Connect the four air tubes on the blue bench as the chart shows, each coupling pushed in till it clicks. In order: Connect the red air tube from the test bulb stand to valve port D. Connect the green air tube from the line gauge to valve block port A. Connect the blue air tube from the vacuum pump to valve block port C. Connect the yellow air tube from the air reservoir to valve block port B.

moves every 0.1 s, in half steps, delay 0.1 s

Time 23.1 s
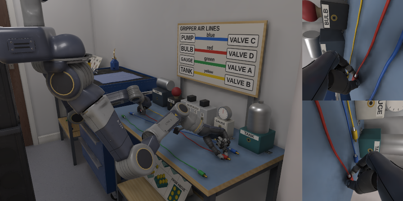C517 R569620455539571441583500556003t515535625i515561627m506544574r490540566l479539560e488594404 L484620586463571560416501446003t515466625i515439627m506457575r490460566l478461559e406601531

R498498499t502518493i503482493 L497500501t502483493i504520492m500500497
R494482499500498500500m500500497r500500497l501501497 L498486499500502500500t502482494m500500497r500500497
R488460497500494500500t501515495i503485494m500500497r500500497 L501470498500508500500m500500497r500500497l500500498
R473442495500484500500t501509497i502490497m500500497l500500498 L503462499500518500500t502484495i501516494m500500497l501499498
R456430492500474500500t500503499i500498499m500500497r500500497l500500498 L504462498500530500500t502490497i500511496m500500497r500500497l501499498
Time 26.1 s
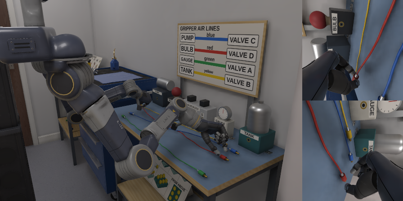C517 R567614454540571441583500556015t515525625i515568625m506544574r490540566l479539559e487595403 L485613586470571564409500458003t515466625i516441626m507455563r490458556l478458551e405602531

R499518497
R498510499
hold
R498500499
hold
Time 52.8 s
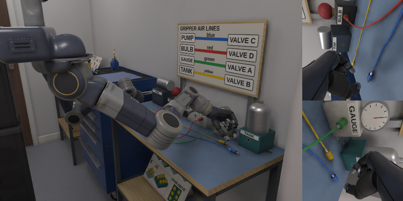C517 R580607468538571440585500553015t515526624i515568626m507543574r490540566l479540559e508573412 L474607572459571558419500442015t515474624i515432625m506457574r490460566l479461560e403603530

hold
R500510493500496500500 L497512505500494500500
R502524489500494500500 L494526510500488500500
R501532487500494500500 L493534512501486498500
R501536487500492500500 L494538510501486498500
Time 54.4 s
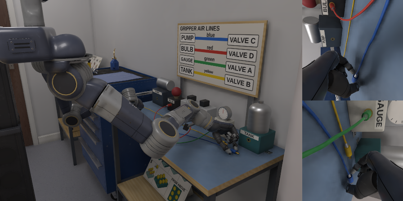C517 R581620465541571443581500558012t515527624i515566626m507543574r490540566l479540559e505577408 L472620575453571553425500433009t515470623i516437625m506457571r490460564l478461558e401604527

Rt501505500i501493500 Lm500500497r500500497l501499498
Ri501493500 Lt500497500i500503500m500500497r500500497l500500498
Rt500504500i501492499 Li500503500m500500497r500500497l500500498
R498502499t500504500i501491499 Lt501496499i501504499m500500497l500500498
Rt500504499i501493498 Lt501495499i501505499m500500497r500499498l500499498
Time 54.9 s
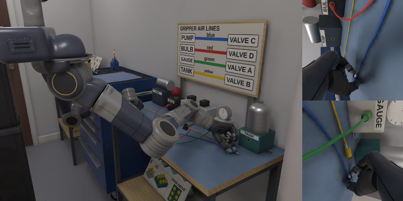C517 R581620466541571443581500558004t515533625i515560626m507543574r490540566l479540559e505577409 L472620575453571553425500433004t515467623i516440625m506457567r490460560l479460554e401604527

Rt501511496i502487495m500500498r500501498l500500498 Lm500499498l500499498
Rt502517493i503482492m500500497r500500497 Lt500494499i500506499m500499498r500499498
R497500498t502518494i503481493m500500497l500500497 L498498499t501493498i501508498l500499498
R492486498m500500497r500500497 L498482499500502500500t501491497i501509497m500499499r499499499
R486466496500496500500m500500497r500500497l501501498 L497462498500508500500r499499499
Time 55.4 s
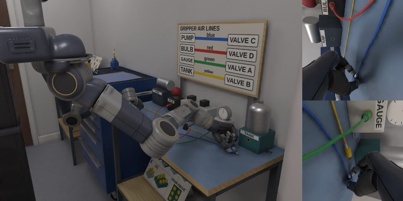C517 R581620466541571443581500558002t515534624i516558626m507544571r490540563l479540557e505577409 L472620575453571553425500434003t515466623i516441625m506456563r491459557l478459552e401604527

R470448491500486500500t501512496i502487495m500500497r500500497l501501498 L493446496501520503500t501495499i501506498
R451440484500478500500t501508498i502491497m500500497r500500497l500501498e493498446 L488440493500530507500r500499499
R434438481500474500500t501509498m500500497l500500498e484502434 L487442490502536508500r500499500
R422440478498470499500t501511496i502489496m500500497r500501497l500500498e477504430 L488444493502538508500t500494499
R414448480498466499500t502514496i502487496m500500497l500501498e471504431 L486446496500536507500
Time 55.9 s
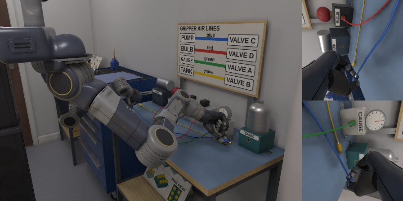C517 R569605463551571451570499572003t515533625i516558626m507544566r490540559l479541553e503578397 L470605574464568564411497454004t515467624i516441625m506455563r490458556l478459551e398604527

R409456487499464502500t502515495i502485495e470502437 L483450501500536507500
R407462502499464502500t502517495i502484494m500501498r500501499l500501499e476500455 L478458513502536508500
R409470520499466502500t502518494i503482493e485498470 L474470524502536508500t501492498i501507498
R414478534499466502500r499501499l500500499 L474486536500536507500t501490497i501508498e471502499
R420484543500464500500r499501499 L477500542500536507500t501489497i501510497
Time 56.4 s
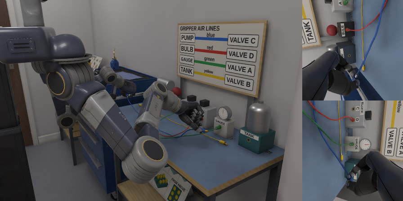C517 R545594464564571471542500591003t515534624i517558626m507545563r490542557l478542552e495578382 L466594578484565574401490487003t515466624i516441625m506455563r490457556l478459551e393605526

R427492552500464500500 L490510543500538507500t501488496i502512496r500499499
R434498558500464500500t502516495i501484494r500501499 L506514541500538507500t501487496i502514495
R438502563499464502500t502514495i500485494 L516516540502536508500t501485495i503516494
R444504569499466502500t502509497i500491496m500500499e525492529 L520516536502536508500
R453508574500466500500i501492497e527488533 L524516533500538507500i503516494
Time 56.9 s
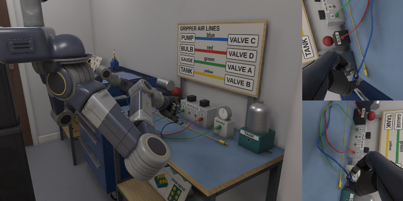C517 R527593481571571494509500600003t515533624i516557626m507545563r490543556l478542551e497578384 L468597589506564576404482522002t515465624i516441625m506455563r490457556l478459551e387604529

R462512578502464501500t502509498m499500500e526486534 L528516531501538505500t501484495
R479516581502464501500t502510497i501491497m500500501r500500501 L528514531501536505500
R496518584500464500500t501511497i501489497 L529514529500536507500
R517524585500464500500t502513496i502487496 L532514529500538507500
R534526583502464501500t502515495i503485495r500500499 L534516530500538507500t502486495i501514495
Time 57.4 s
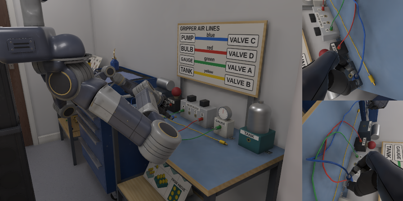C517 R521598505568571517475501597003t516533624i516558626m507545563r490543556l478542551e505573395 L477602598527565571419475554002t515465624i517441625m506455563r490457556l478459551e387598542

R547526580502466501500t502516495i503484494m500500499 L535516531502536508500t502484494i501516494
R556528574502468501500t502518494i502482493 L537516532503536507500t502487495i502514495
R565526563503476499500i502482493e532434555 L539516533501538505500t502489496i502512496
R569522551503488499500e522448556 L543514533500536507500t502491497i502511496
R563518538503496499500r500501500e511472551 L547514531500522504500t501494499i501507498
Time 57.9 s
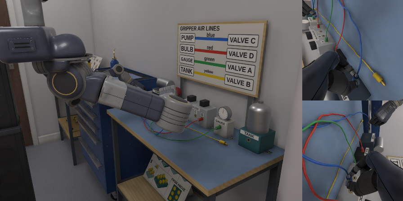C517 R535606526561571535450501586003t516534624i516558626m507545562r490543556l478542551e515558409 L488607607546567558445470578002t516465624i516441625m506455563r490457556l478459551e392587556

R555516529e500496542 L549516527502510501500t500493498i501508497
R541512520e495508535 L541512520t500491497i501509497
R525508513e494512525 L528506515t501488496i502511496
R511504504t502515495i503485494e496510511 L514502508t500490497i501509497
R503500499t501510497i501490497e499504506 Lt500494498i501507498
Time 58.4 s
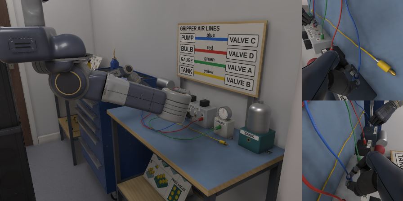C517 R547610534561571536449500586003t516534624i516558626m507545562r490543556l478542551e516556419 L500611614549568555452469582003t516466624i516441625m506455563r490457556l478459551e404578563

Rt501508498i501492498e499502502
Rm500500501
Lr500500501
Rr500500501
hold
L500498496
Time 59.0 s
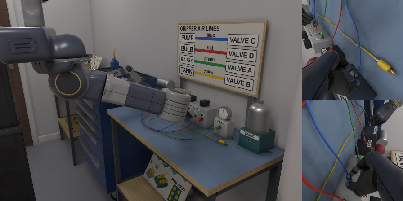C517 R547610534561571536449500586003t516533624i516558626m507545563r490543556l478542551e516556419 L500611614549567555452469582003t515466624i516441625m506455563r490457557l478459551e405577563

hold
hold
hold
R501498498500496500500 L501498498500502500500
R503496502500492500500 L504496500499504502500
R505498503500492500500 L506496501
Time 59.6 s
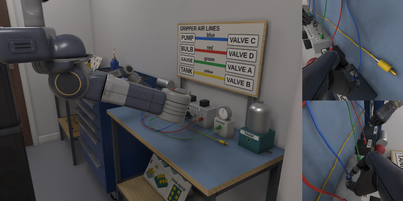C517 R548610534560571537448500585003t516533624i516558626m507545563r490543557l478542551e516557420 L500611614550567555452469582003t515466624i516441625m506455563r490457557l478459551e405577563

R507498504502494501500 L509498501
R507498504 L508498502
R507498504 L508496502
R506496501 L508498502
R506498501 L506498501
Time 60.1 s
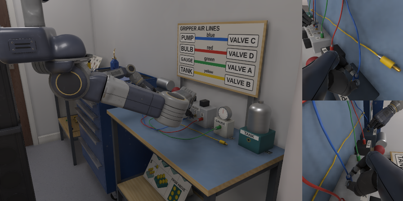C517 R550610536558571540444499583003t516533624i516558626m507545563r490543557l478542551e514560422 L503611615550568554453469583003t515466624i516441625m506455563r490457557l478459551e408575564

hold
Lt499492498i501509497
Lt500490497i502511496r500500499
Rt499508498i502491497l501500501 Lt500488497i502513496
Rt499512496i502487495r500499500 Lt500483494i503517493
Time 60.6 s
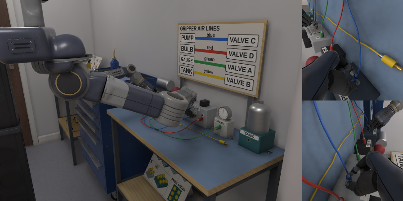C517 R550610536558571540444499583003t517533624i516558626m507545563r490543557l478542551e514560422 L503611615550568554453469583003t516466624i516441625m506455563r490457557l478459551e409574564

R503498499t500521492i504478491m500500501 L502498501500502500500t502471487i505528486m500500501r500501501l500500501
R504498500501498498500t501526489i505475488 L503498502t504463480i508537478
R506498501t502529487i506471485 L507498504500502500500t504463480r499500500
R508500502500496500500t502532484i507467482m500500499r499501499 L509498505500504500500m500500499
R511500504500496500500t502535482i508464479l500500499 L510496506500504500500r500499499l500500499
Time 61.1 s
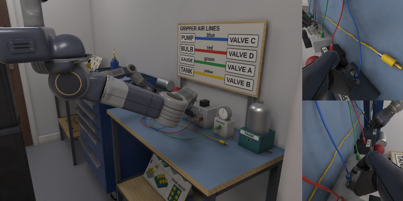C517 R551610536558571540443499582002t517534624i516557626m507545564r490542557l479542552e514561423 L504611616550568553454469583001t516464623i516442625m506455564r490458557l478459552e411573564

R513500506500496500500t503538479i509461476 L512496507500504500500
Rr500500499 L510498506
R510500503t502538480
hold
hold
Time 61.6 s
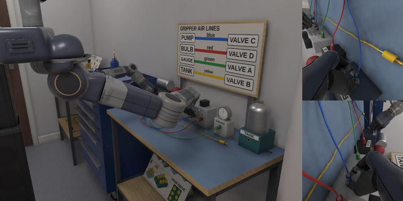C517 R552610537557571542441500581001t518535624i516557626m507545563r490543556l478542551e513562425 L505610617551569551457469585000t517463623i516442625m506455563r490457556l478459551e413570565

R512500503501500498500 L510500506
R516502505501498498500 L511500509500502500500
R517502506 L513500510
R519500504 L514500508500502500500t501465481i508538477
R516500505500500500500t501537480 L512500507
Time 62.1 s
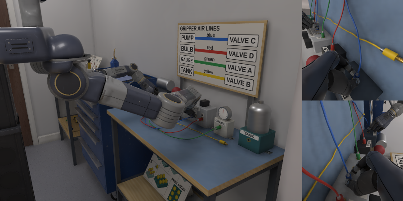C517 R553610537556571543440500580001t518535624i516557626m507545563r490543556l478542551e513562426 L506610617552570550458470586000t517463623i516442625m506455563r490457556l478459551e415568565

R514502504 L511500509
R514502504501500498500 L511500509503500499500
hold
Lt505470483i507533480
Rt500537480i509460475 Lt506474485i507530481
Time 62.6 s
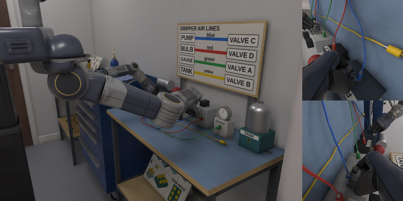C517 R554610537555571543439499579000t518536623i516558626m507545563r490543556l478542551e512563427 L507609617552569550459469586000t514455620i517447623m506455563r490457556l478459551e417567566

R512500503 Lt502506504i499493502m500501512r500503510l501502509
R507500500499506497500e505490496 L498510503500496500500t501505504
R499502497501510498500e507486488 L496510500501492498500
R495502497500510500500 L494510499501492498500t501504504
R491502495500506500500 L494508499500494500500
